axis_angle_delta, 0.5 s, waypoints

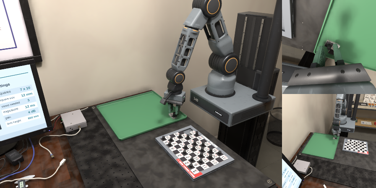R 343 -20 830, 1 0 -100, 57 -82 0, 26. Base. Camera 936 817 1441, -39 -80 -45, -89 46 -4

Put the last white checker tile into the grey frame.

position: 0.1 -0.1 -2.2; gripper: 0.0
base: 0.0 0.0 0.0
